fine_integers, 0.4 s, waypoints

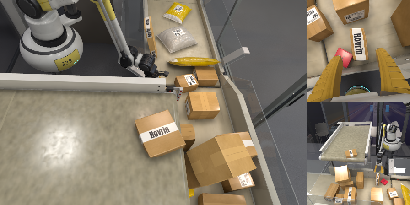R 622 297 201, 31 27 -91, 66 -75 0, 84. Camera 985 -318 1171, -30 45 -84, 73 67 10
62185,29706,20113,-27502,-10326,-5874,8353

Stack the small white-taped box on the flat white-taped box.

66051,32460,12090,-27802,-9692,-5919,8333
